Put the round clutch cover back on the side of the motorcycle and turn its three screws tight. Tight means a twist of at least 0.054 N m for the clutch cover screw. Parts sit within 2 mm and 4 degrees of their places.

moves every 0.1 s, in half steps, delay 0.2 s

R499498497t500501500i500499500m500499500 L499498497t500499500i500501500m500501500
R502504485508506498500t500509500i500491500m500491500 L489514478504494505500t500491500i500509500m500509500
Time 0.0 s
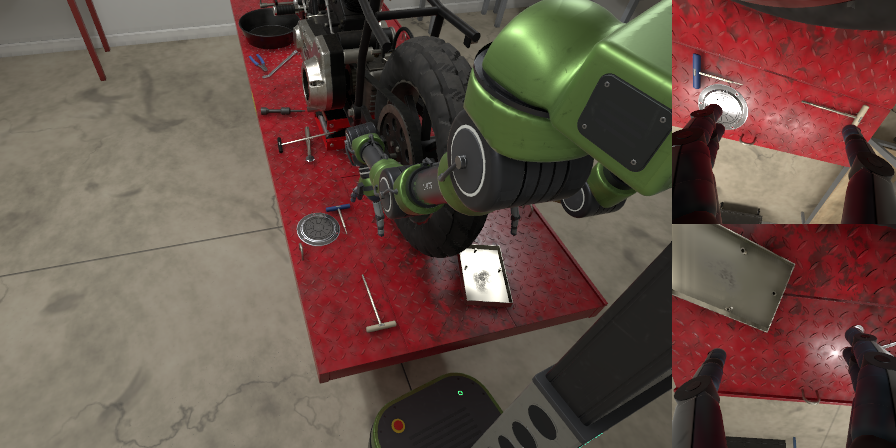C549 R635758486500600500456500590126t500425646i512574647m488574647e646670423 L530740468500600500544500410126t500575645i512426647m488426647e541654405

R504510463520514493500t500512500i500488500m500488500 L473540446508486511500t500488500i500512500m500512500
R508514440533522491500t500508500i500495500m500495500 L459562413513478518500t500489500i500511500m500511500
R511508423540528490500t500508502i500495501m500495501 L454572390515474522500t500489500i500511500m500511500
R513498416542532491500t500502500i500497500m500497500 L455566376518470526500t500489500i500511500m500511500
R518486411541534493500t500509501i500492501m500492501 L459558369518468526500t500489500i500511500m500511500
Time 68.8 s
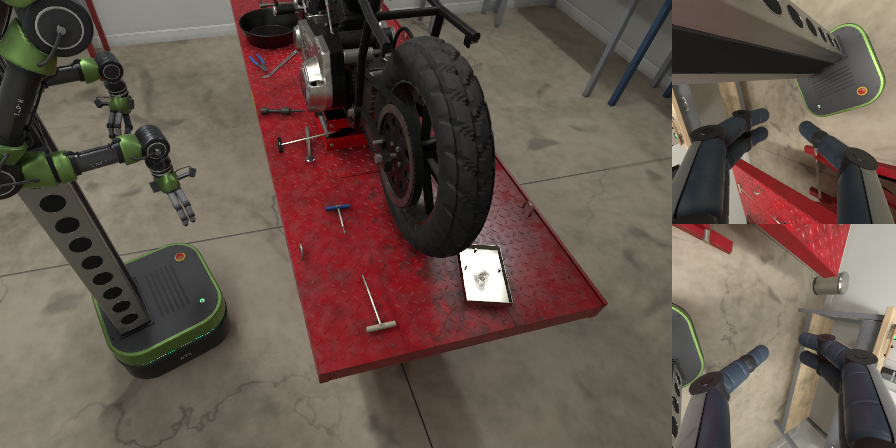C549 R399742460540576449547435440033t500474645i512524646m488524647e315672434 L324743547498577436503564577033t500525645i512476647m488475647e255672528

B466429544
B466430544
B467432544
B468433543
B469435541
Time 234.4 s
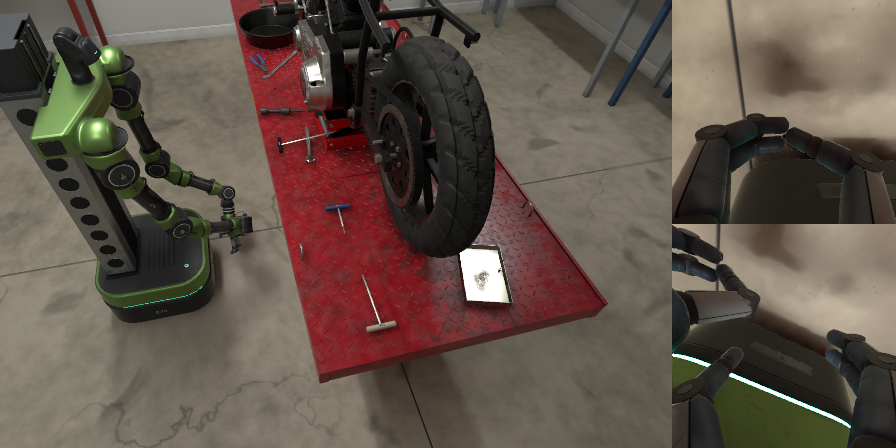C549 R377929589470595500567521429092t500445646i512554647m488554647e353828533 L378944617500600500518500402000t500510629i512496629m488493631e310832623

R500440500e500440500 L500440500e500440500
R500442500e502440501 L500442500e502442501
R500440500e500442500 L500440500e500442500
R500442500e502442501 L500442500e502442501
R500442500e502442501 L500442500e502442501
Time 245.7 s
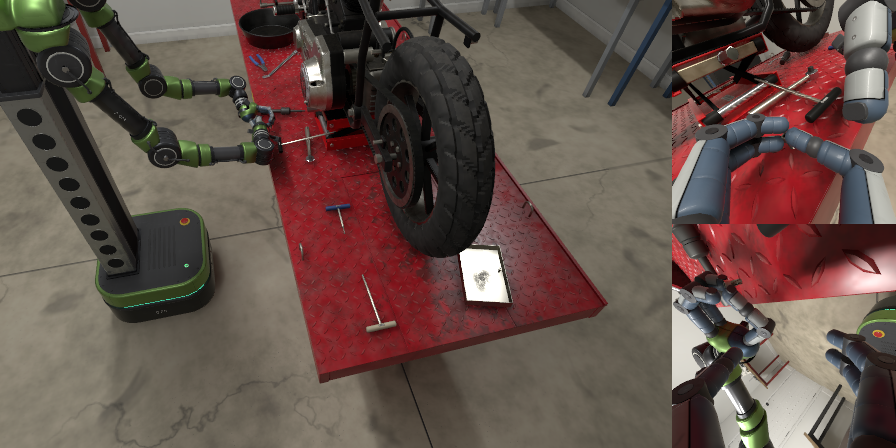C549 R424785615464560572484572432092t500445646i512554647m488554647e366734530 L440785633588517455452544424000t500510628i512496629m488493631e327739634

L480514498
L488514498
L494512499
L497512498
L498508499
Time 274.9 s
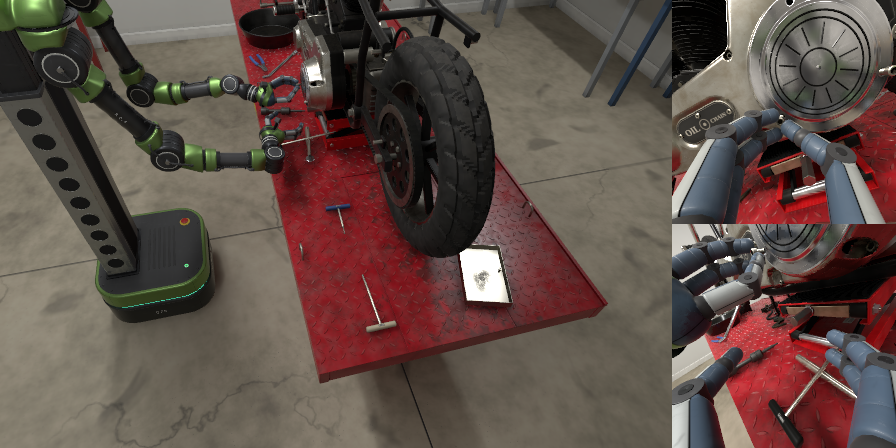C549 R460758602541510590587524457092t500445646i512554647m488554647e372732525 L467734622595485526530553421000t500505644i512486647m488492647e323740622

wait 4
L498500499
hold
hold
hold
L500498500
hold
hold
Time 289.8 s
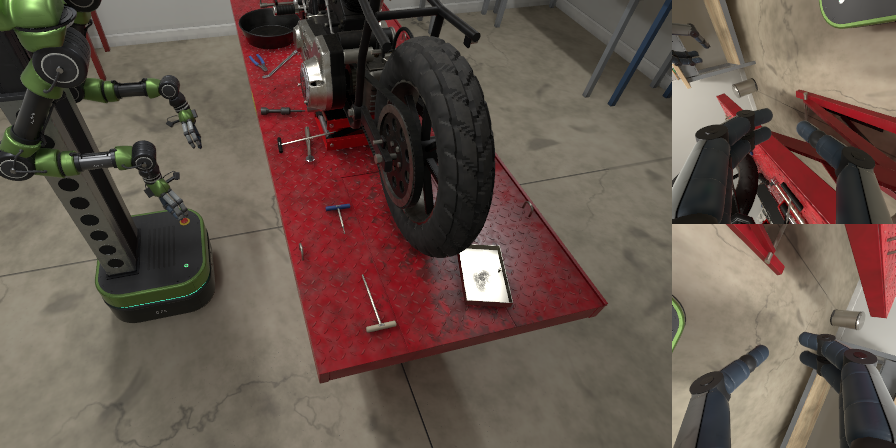C549 R372789508551577461561436454033t500474645i512524647m488524646e272720499 L365790603535563430507572569027t500523645i512479647m488479647e261732614

L373506514517546523500
L373502514516546525500
L373496514514546524500
L372488516511546525500
L378482517510544524500
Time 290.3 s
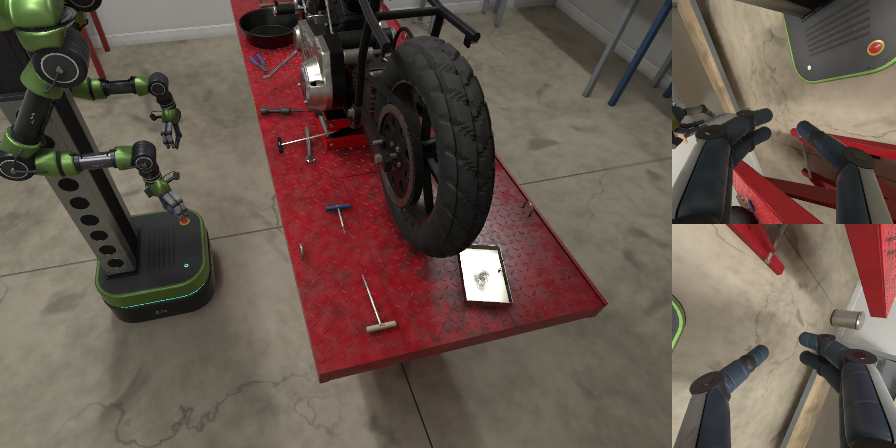C549 R372789508551577461561436454033t500474645i512524647m488524646e272720499 L340792605504574433519565573027t500523645i512479647m488479647e252726609

L410484514505534519500
hold
hold
L495498502
hold
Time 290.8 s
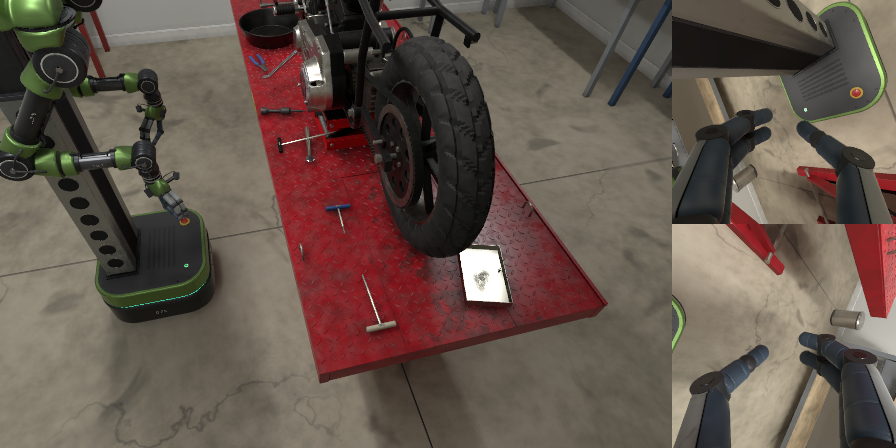C549 R371789508551577461561436454033t500474645i512524647m488524646e272720499 L319790608478577440528564571027t500523645i512479647m488479647e246720605

hold
hold
hold
R502500501
R503502502 L503502499
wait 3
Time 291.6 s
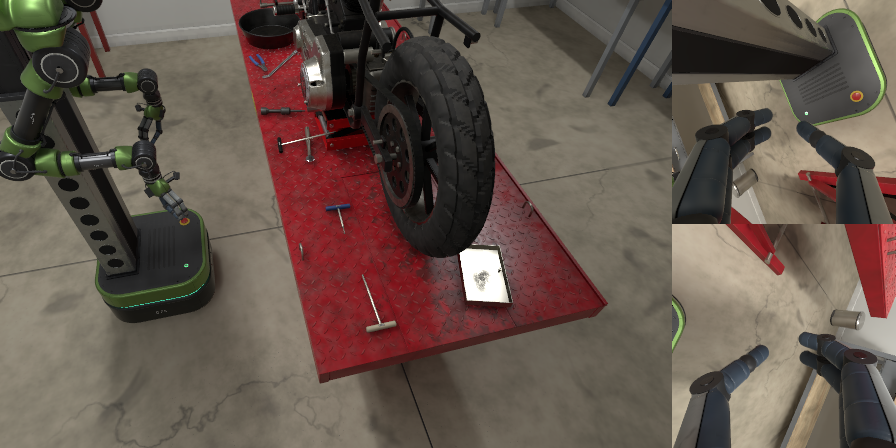C549 R372789508551577461561436454033t500474645i512524647m488524646e273721499 L318790608476576440529565571027t500523645i512479647m488479647e246721605

L502500501
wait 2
R500496500 L500496500
R500484500e499484502 L500486500e498484503
R500466500e499468502 L500468500e498466503
R500448500e499450502 L500448500e499450502
R500434500e499442502 L502432501e497442501
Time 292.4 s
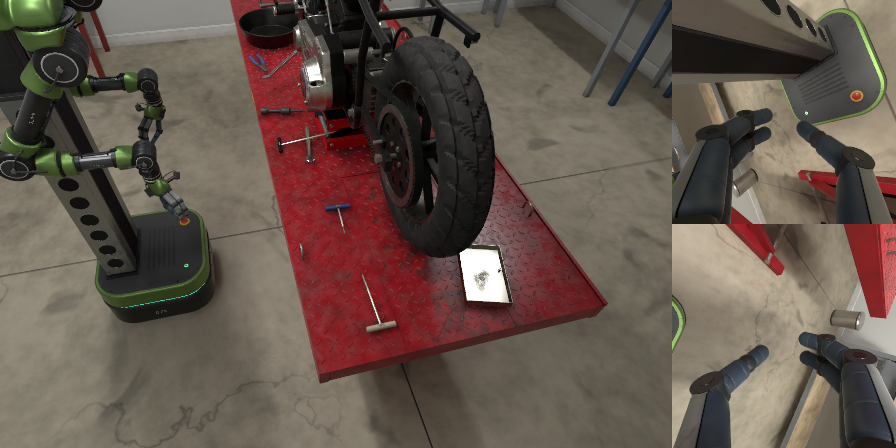C549 R372788508551577461561436454033t500474645i512524647m488524646e273720499 L319789608476576440529565571027t500523645i512479647m488479647e246720605

R500430500e497440501 L502430501e497440501
R500434500e500440500 L502434501e499440502
R502438501e500440500 L500438500e499440502
R502440501e500440500 L500440500e500440500
R502442501e500440500 L500442500e500440500
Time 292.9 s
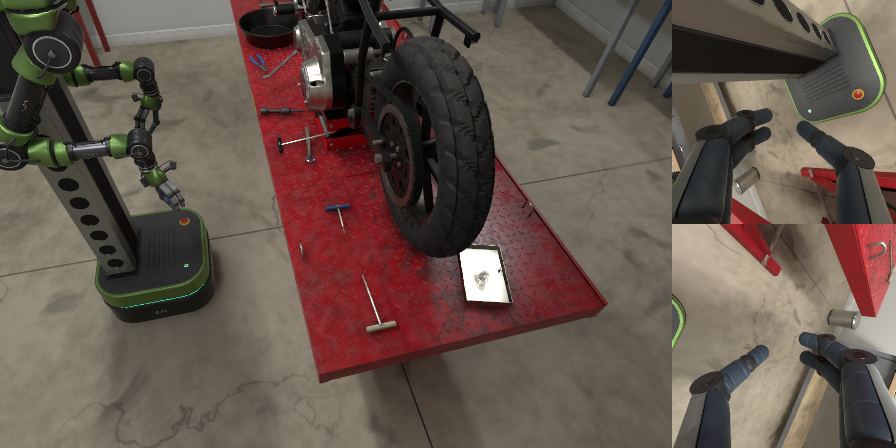C549 R372776508551577461561436454033t500474645i512524647m488524646e272710499 L319777608476577440529564571027t500523645i512479647m488479647e246710605

R502444501e500440500 L500444500e500440500
R500454500e502442501 L500454500e502442501
R500470500
L502486501
hold
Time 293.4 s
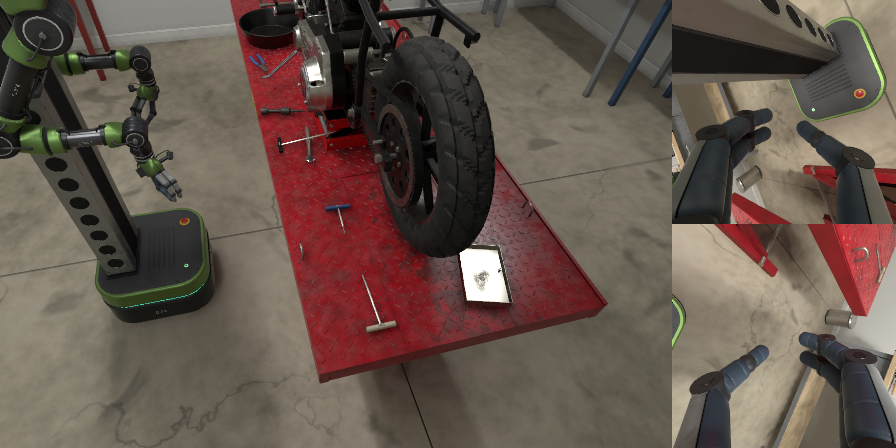C549 R372765508551577461561436454033t500474645i512524647m488524646e273697499 L318766608476576440529565571027t500523645i512479647m488479647e246697605

L502496501
hold
hold
hold
hold
B499497502
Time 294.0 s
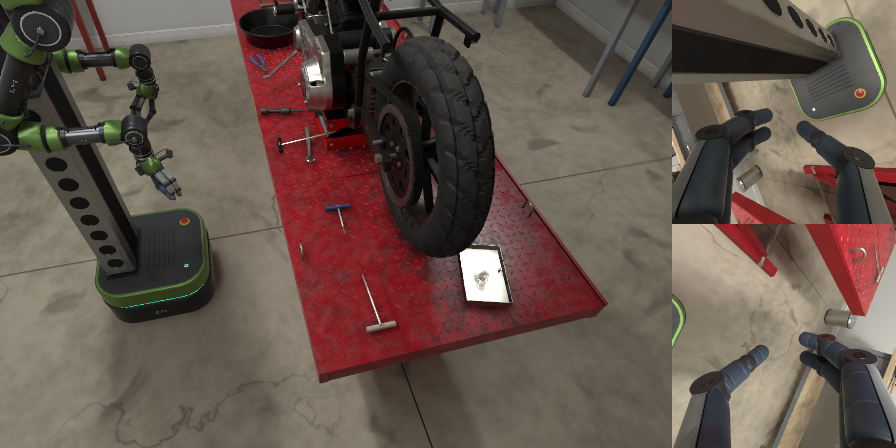C549 R372765508551577461561436454033t500474645i512524647m488524646e273696499 L319765608476576440529565571027t500523645i512479647m488479647e246696605

B498492505
B496486509
B494480513
B491473518
B490467522
R502500497 B488461525
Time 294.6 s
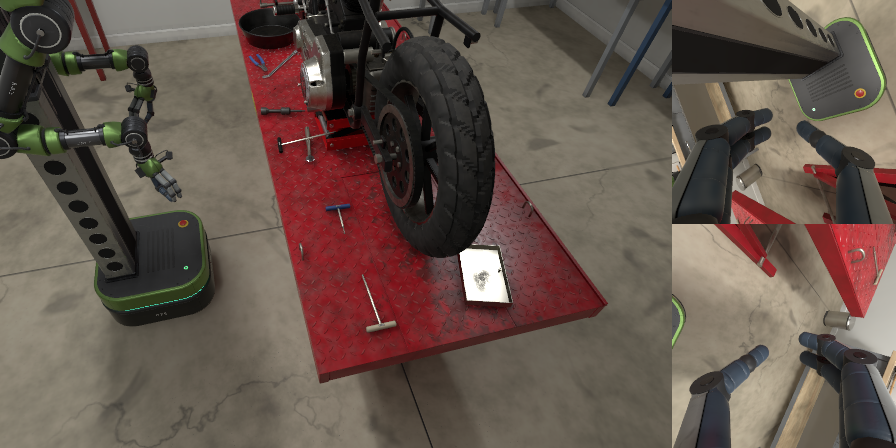C549 R373765504552577462563436456033t500474645i512524647m488524646e275696489 L317765602478576439526565571027t500523645i512479647m488479647e244696595

B487456528
B485451532
B485446535
B483442538
L501500498502500501500 B482438540
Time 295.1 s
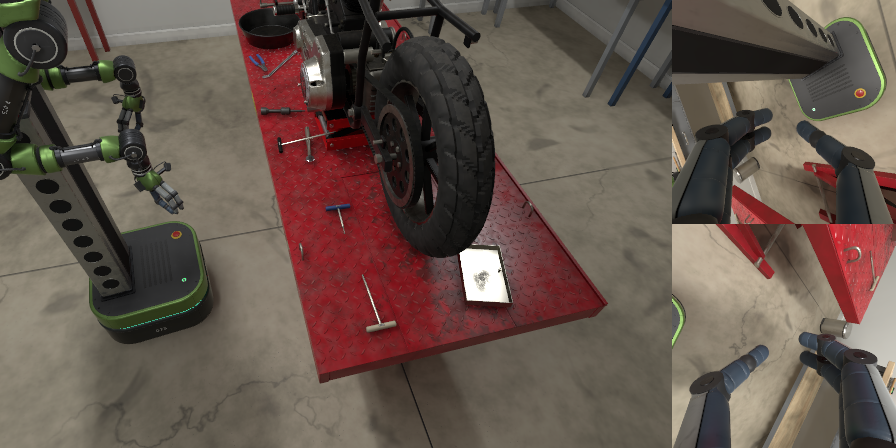C549 R378765491555577467566436462033t500474645i512524647m488524646e280696470 L313765584483576438520565574027t500523645i512479647m488479647e241696572

B481435542
B481431544
B480429546
B480427547
B480426548
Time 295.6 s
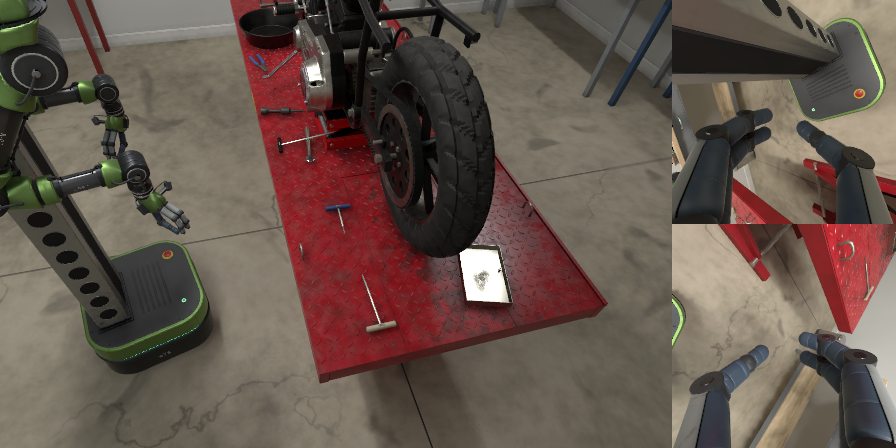C549 R387765469560577476571436472033t500474645i512524647m488524646e294696435 L310765552492577436509564576027t500523645i512479647m488479647e240696531

B480425549
B479425549
B479426548
B479427548
B480428547
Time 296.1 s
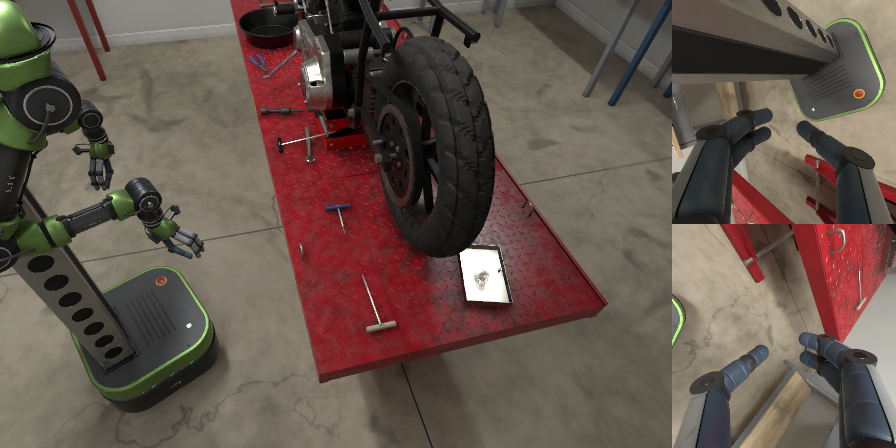C549 R405765444563577487575436486033t500474645i512524647m488524646e322696389 L313765511504577436495564577027t500523645i512479647m488479647e250696472

B481429545
B481432543
B482436542
B483440540
B484443537
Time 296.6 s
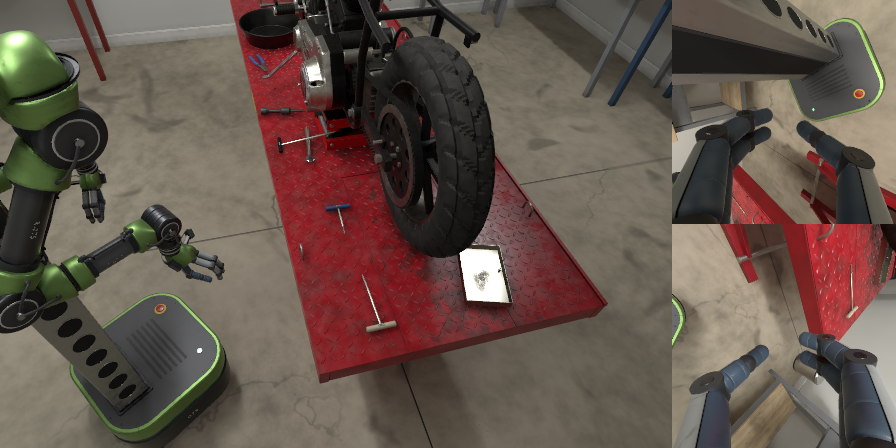C549 R422765427564577497577436497033t500474645i512524647m488524646e345696364 L321765480514577437483564575027t500523645i512479647m488479647e262696437

B484448534
L501500503 B486453531
B488458527
B489463523
B490469520
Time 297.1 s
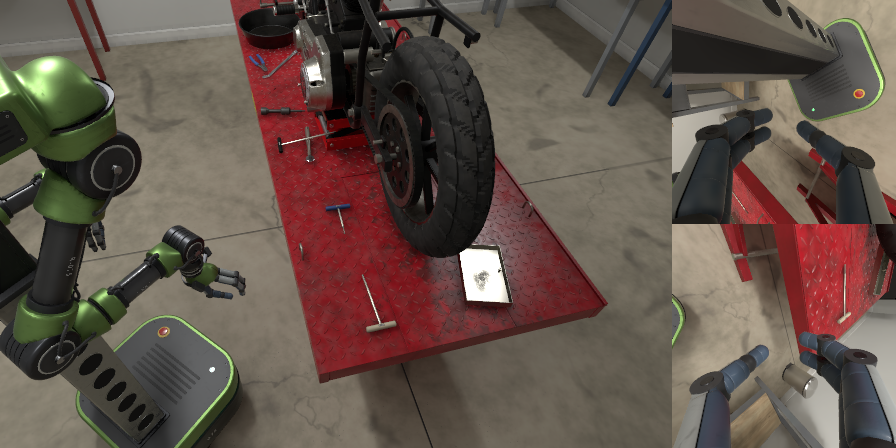C549 R440765414564577506576436507033t500474645i512524647m488524646e374696339 L333765452522577440473564572027t500523645i512479647m488479647e282696399

B492476516
B494482512
B496488508
hold
B498496504
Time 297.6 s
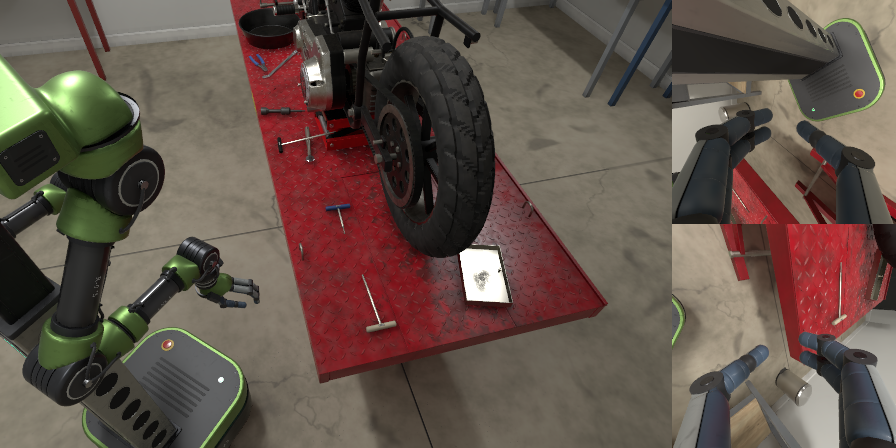C549 R448765409563577509576436512033t500474645i512524647m488524646e385696332 L339765440525577441469564570027t500523645i512479647m488479647e289696387

B493492510
B487485520
B481478528
B475471537
B469464544
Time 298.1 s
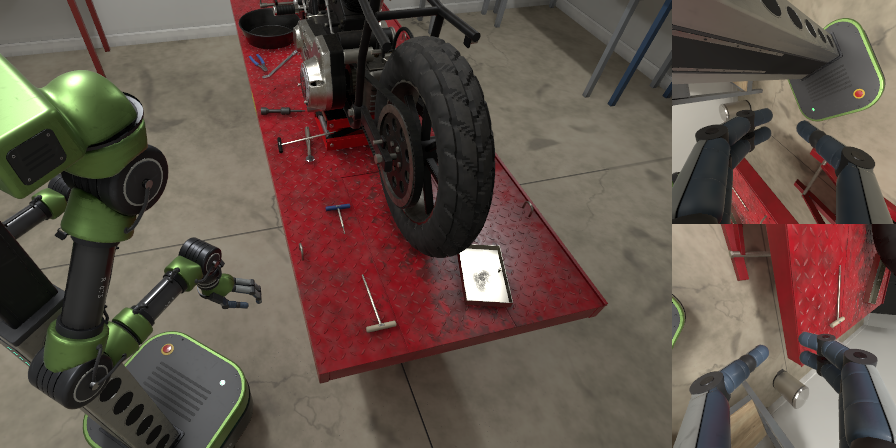C549 R449765409563577511575436515033t500474645i512524647m488524646e389696328 L339765437528576442467565569027t500523645i512479647m488479647e292696380

B465458552
B462453557
B460450563
B457447566
B455444570
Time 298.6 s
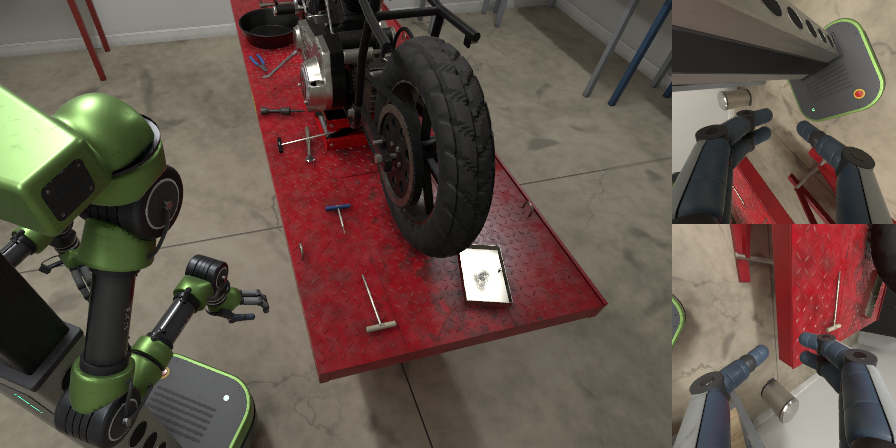C549 R455765400561577522572436527033t500474645i512524647m488524646e409696311 L342765409537577447456564563027t500523645i512479647m488479647e304696347

B454442571
B454442572
B455443570
B456444568
B458447565
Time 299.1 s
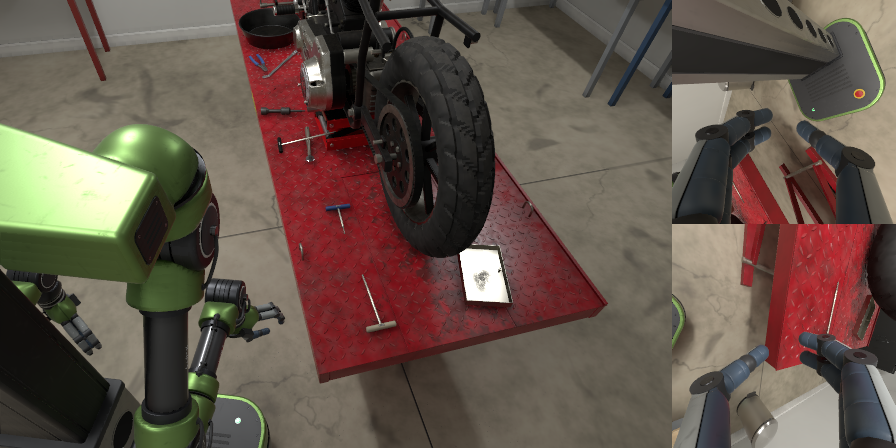C549 R466765390553577536563436543033t500474645i512524647m488524646e443696294 L354765372549577458442564550027t500523645i512479647m488479647e333696302

B460451561
B464456556
B467461550
B472466542
B477473534
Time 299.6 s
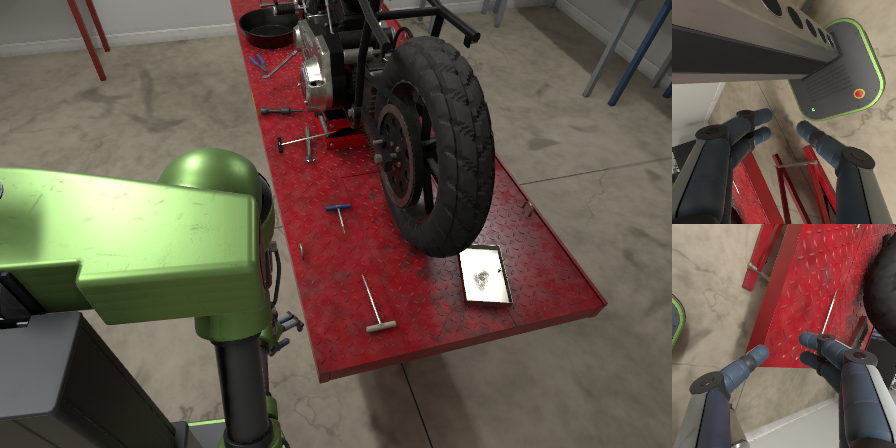C549 R479765384544577547552436556033t500474645i512524647m488524646e478696285 L374765341557577470432564535027t500523645i512479647m488479647e368696269

B483480525
R496500503 B489487517
hold
B498496502
B498490499
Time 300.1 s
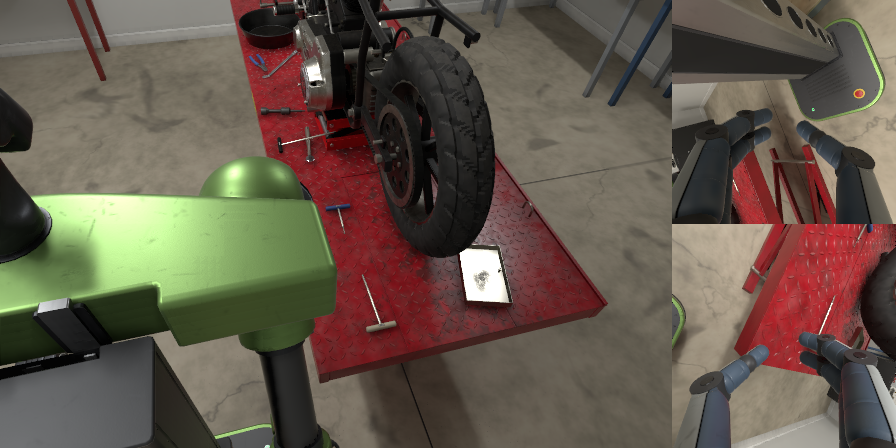C549 R485765383538577552545436562033t500474645i512524647m488524646e495696284 L386765328560577477428564528027t500523645i512479647m488479647e389696255

B497481500
B496472499
B494464500
B493456499
B492450500
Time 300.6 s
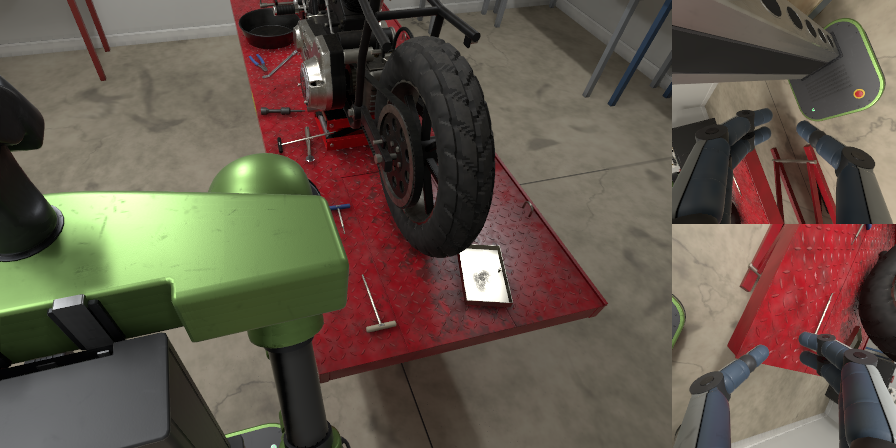C549 R491765383538576552544436562033t500474645i512524647m488524646e502696284 L392765328560576477429565527027t500523645i512479647m488479647e396696255

B491444499
B490439499
B489434499
B489431500
B488429500
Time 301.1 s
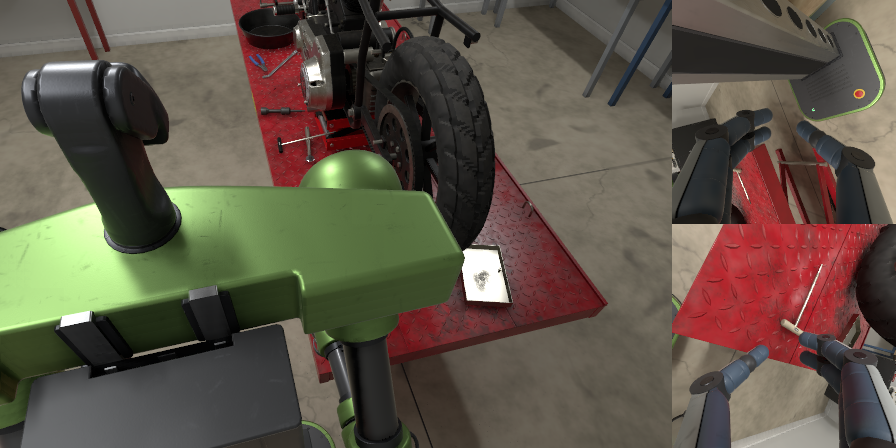C549 R522765386538577552545436562033t500474645i512524647m488524646e536696288 L422765332560577477429564527027t500523645i512479647m488479647e429696259

B488428499
B488427499
B489428499
B489430499
B489433499
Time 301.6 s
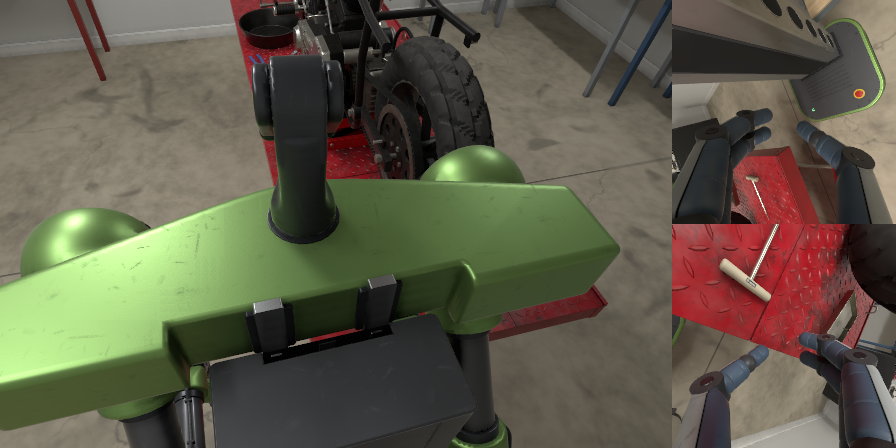C549 R556765389538577552545436562033t500474645i512524647m488524646e566696290 L456765335560577477428564528027t500523645i512479647m488479647e459696262

B490436500
B490441500
B491447499
B492454499
B494461500
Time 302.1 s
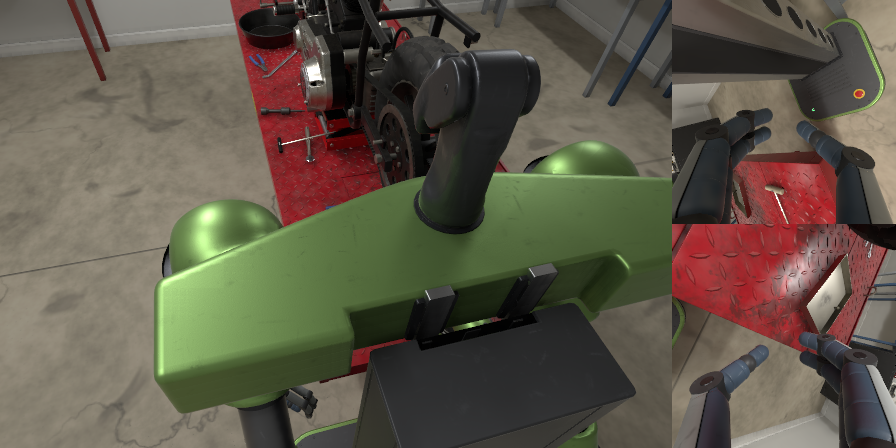C549 R590765393538577551545436562033t500474645i512524647m488524646e600696294 L491765339560577476428564528027t500523645i512479647m488479647e493696266

B495469500
B497477500
B498486500
B499493500
B499494500
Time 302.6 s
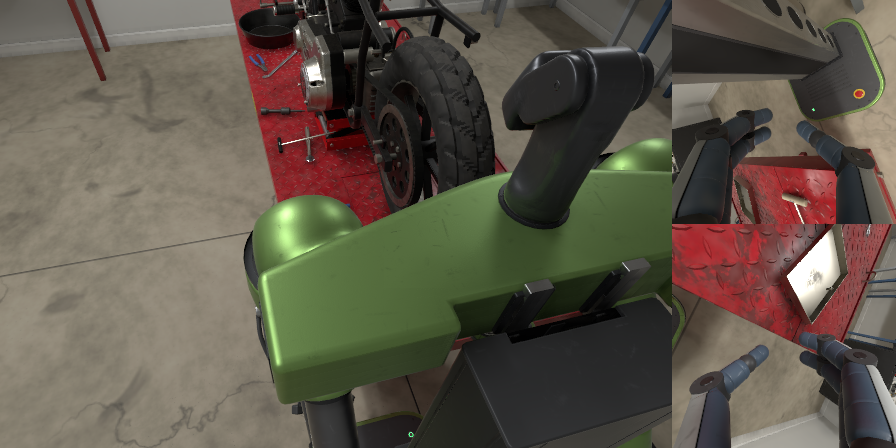C549 R610765395538577551546436562033t500474645i512524647m488524646e619696295 L510765340559577476428564528027t500523645i512479647m488479647e512696267

B500487501
B500476502
B499466503
B499457503
B499449504
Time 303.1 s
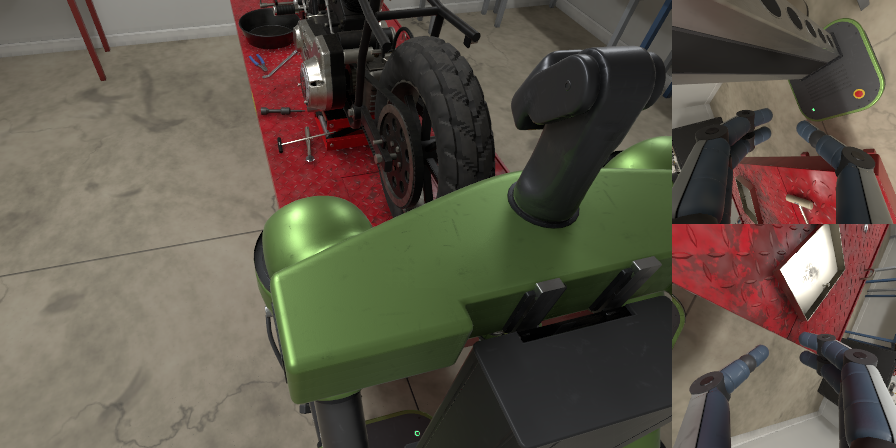C549 R616764396539576552545435562033t500474645i512524647m488524646e629696298 L516765342560576477429565528027t500523645i512479647m488479647e522696269

B499442504
B498437505
B498433505
B498430506
B499429506
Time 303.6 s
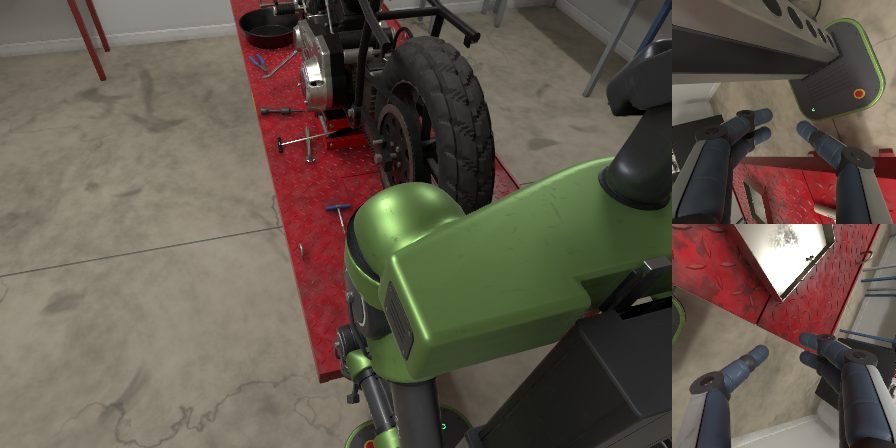C549 R640765403538577552544436562033t500474645i512524647m488524646e652696304 L541765347560577477428564527027t500523645i512479647m488479647e545696274

B499430506
B499432505
B498436505
B498441505
B499448504
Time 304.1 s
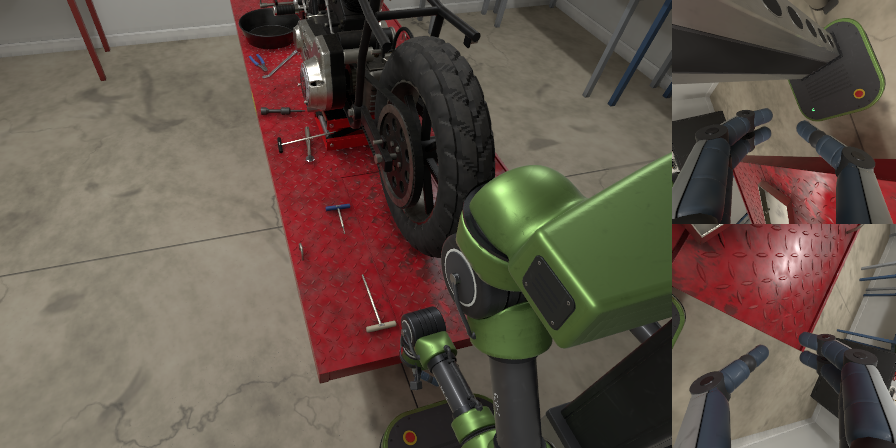C549 R677765414536577553543436564033t500474645i512524647m488524646e693696317 L579765356560577479427564525027t500523645i512479647m488479647e588696284

B499455503
B499464503
B499473503
B500484502
hold
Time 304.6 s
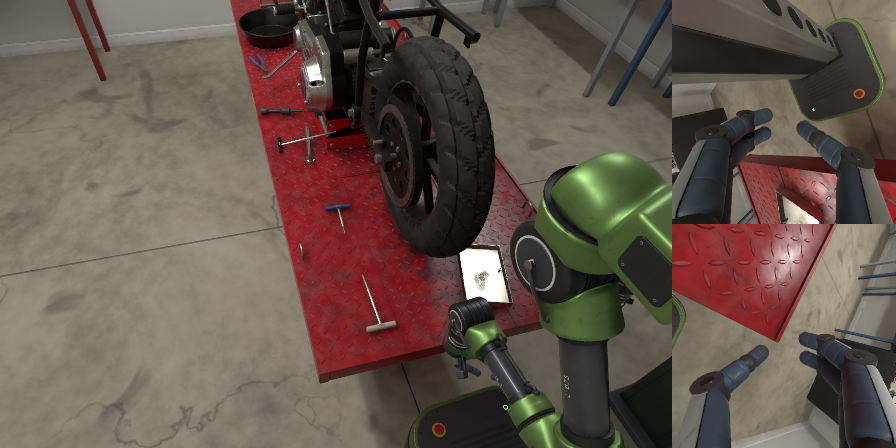C549 R699765421536577553542436564033t500474645i512524647m488524646e715696323 L602765362561577479427564524027t500523645i512479647m488479647e609696290

hold
L494504506500502500500 B500500500
L503514536503510506500
L510528572508522514500
L520540607512530520500
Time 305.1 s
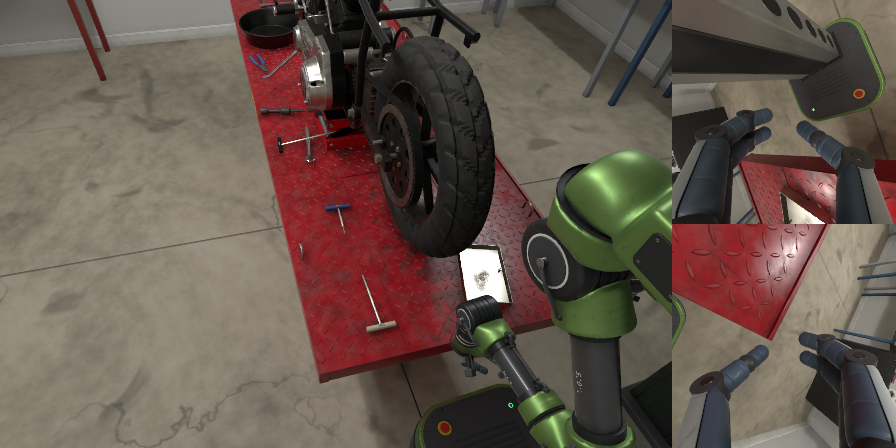C549 R700765422536577554542436564033t500474645i512524647m488524646e716696324 L604765363561577480427564524027t500523645i512479647m488479647e611696290

L524546628515536522500
L533544642517538523500
L539538648520538522500
L547532650521538521500
L551526650521538521500
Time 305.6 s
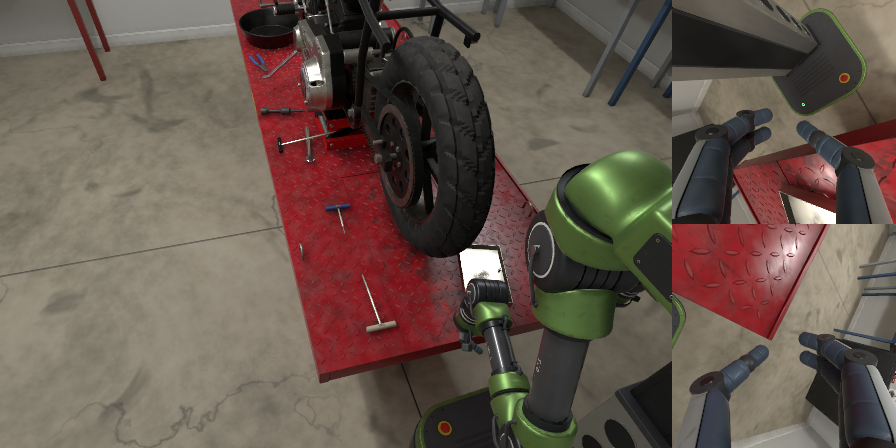C549 R701765422536577553542436564033t500474645i512524647m488524646e716696324 L607772381547584475426554541027t500523645i512479647m488479647e589707302

L555522648520538518500
L556518646520538518500
L560516643522538517500
L563514641522540517500
L569512639523542515500
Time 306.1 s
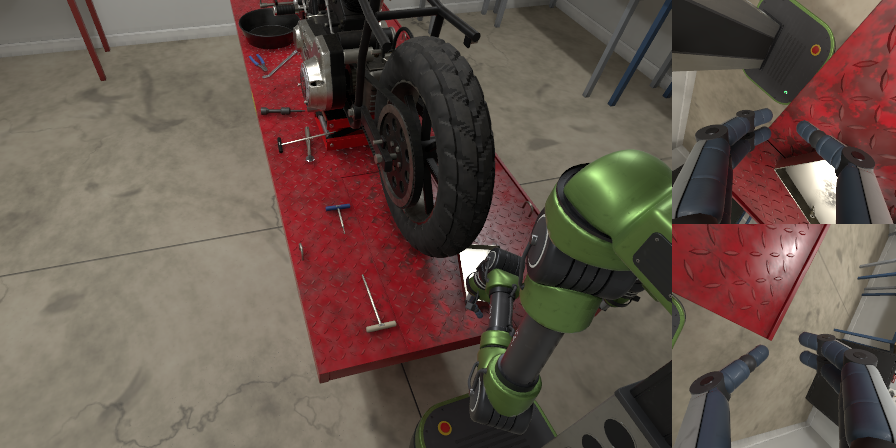C549 R701765422536577553542436564033t500474645i512524647m488524646e716696324 L616778412528593477435536567027t500523645i512479647m488479647e587717334

L570508640524542514500
L572504637526544515500
L574502631527544513500
L575500620529546514500
L576498609528546511500
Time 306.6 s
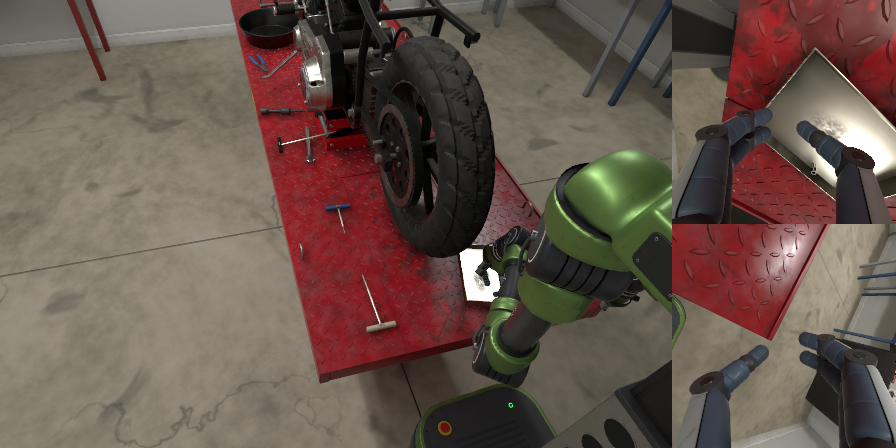C549 R701765422536577553542436564033t500474645i512524647m488524646e716696324 L627781436513598484451521585027t500523645i512479647m488479647e593718352

L563498584525538509500
L542498551
hold
hold
hold
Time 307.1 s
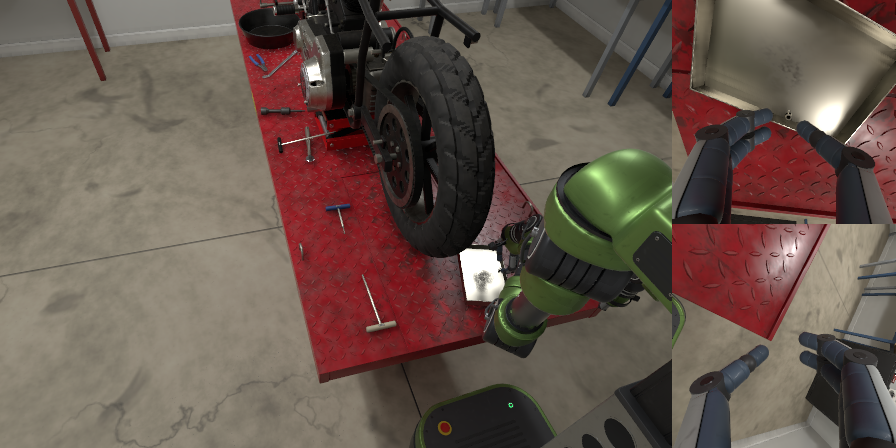C549 R701765423536577553542436564033t500474645i512524647m488524646e716696324 L640781457503600498476503597027t500523645i512479647m488479647e602715366

hold
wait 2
L497498498
L497498496
hold
hold
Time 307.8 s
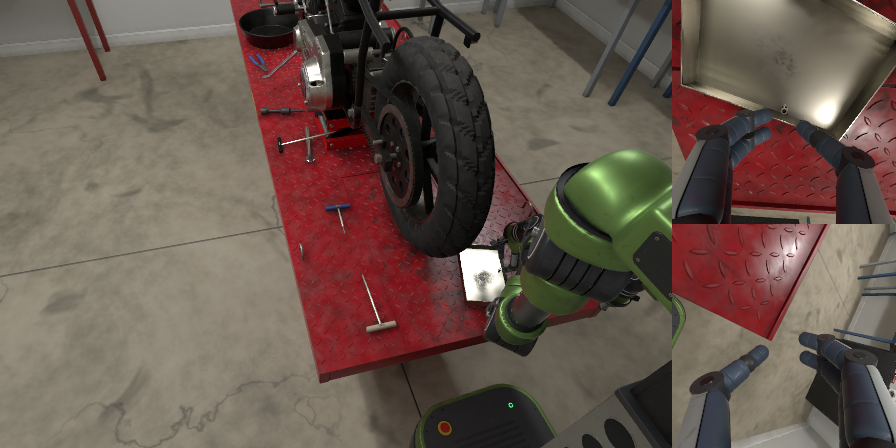C549 R701765423536577553542436564033t500474645i512524647m488524646e716696324 L641781457503600499477502597027t500523645i512479647m488479647e602715366

hold
Lt500498500i500501500m500497500
Lt500496500i500503500m500485500
Lm500479502
Lt500498500m500479502
Lm500479500
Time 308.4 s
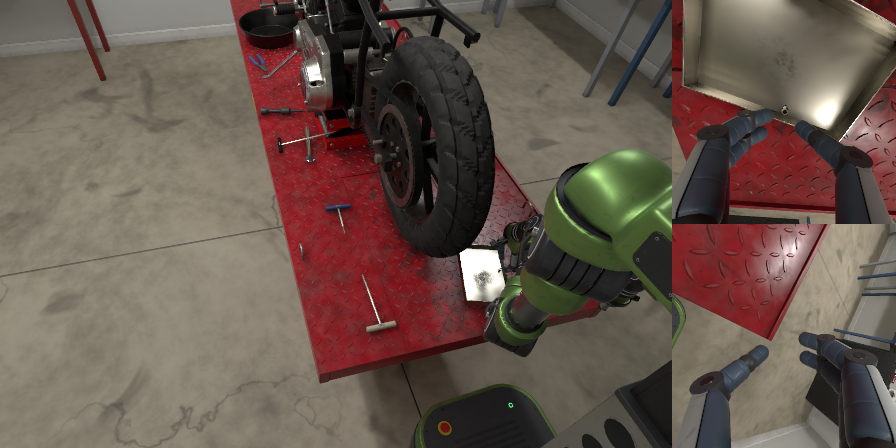C549 R701765423536577553542436564033t500474645i512524647m488524646e716696324 L640781457503600499477502597027t500520645i512481647m488471647e601716365

Lm500478498
Lm500478497
Lm500479495
Lm500479493
Lm500479492
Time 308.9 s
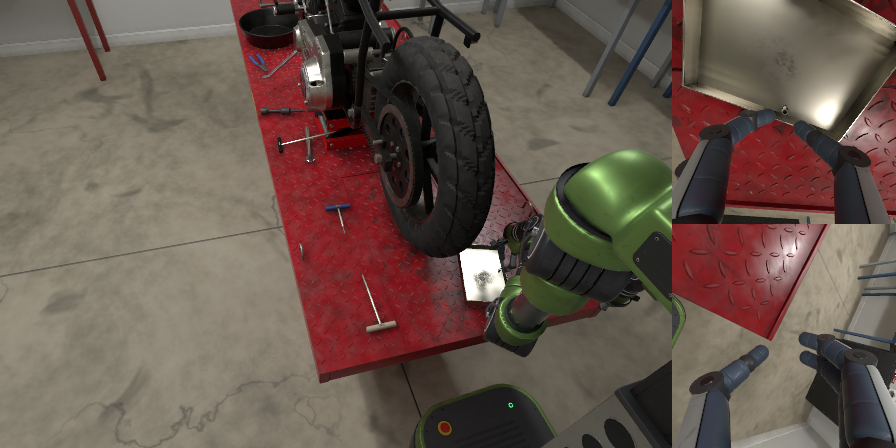C549 R701765423536577553542436564033t500474645i512524647m488524646e716696324 L640781457503600499477502597042t500519645i512482647m488437647e601716365

Lm500483493
Lm500488494
Lm500490495
Lm500492495
Lm500493496
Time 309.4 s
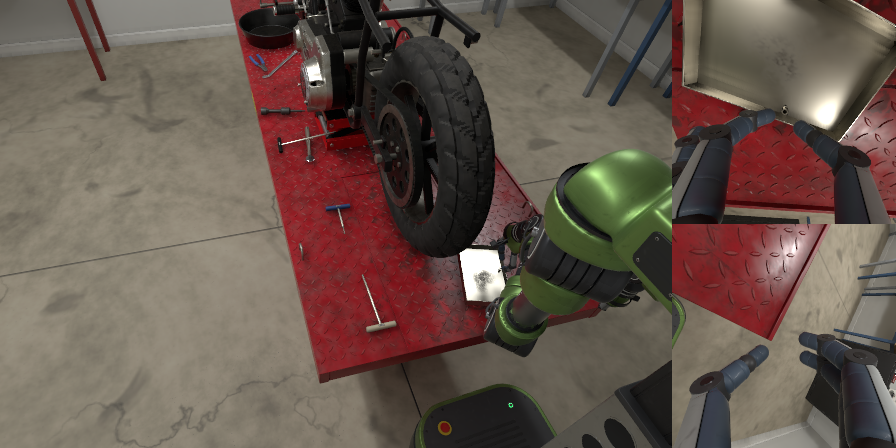C549 R701765423536577553542436564033t500474645i512524647m488524646e716696324 L640781457503600499477502597055t500519645i512482647m488411637e601716365

L498502499m500494496
L496518500m500495497
L496534500m500495497
L496534500m500495497
hold
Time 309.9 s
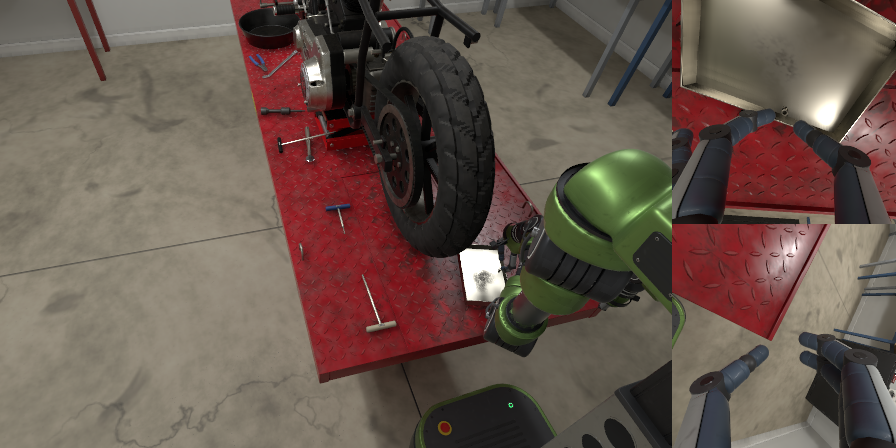C549 R701765423536577553542436564033t500474645i512524647m488524646e716696324 L640782457503600499477502597061t500519645i512482647m488400631e601716365

L498514499
L499512497
L499516497
L499518497
hold
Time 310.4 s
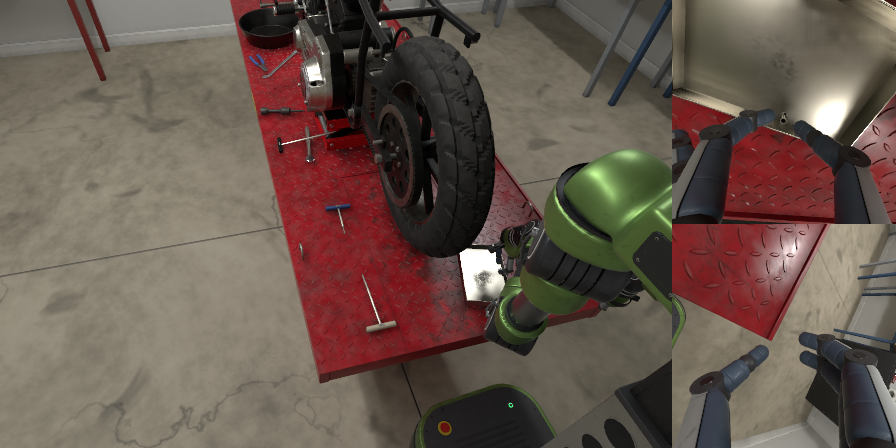C549 R701765423536577553542436564033t500474645i512524647m488524646e716696324 L640786457503600499477502597062t500519645i512482647m488398630e602715366

hold
hold
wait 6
L503500499
L507500499
hold
